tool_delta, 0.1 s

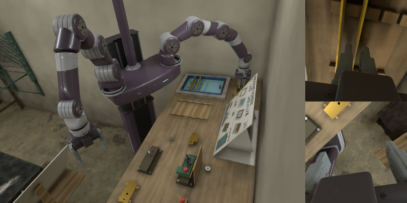R -334 607 540, 0 100 0, -82 0 -58, 94. L 486 861 1225, 0 100 0, 91 1 -41, 15. Base. Camera 904, -9 59 80, 99 15 0

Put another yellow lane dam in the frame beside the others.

R500500500 L499500510500500500500 B500500500
